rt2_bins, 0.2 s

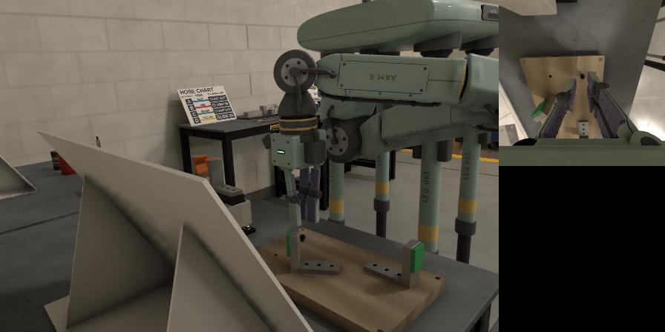R 503 101 73, 0 0 -100, -100 0 0, 19. Base. Camera 934 523 315, -59 -77 -24, -78 62 -7

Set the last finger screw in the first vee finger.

0 128 128 121 128 128 128 206 128 128 128
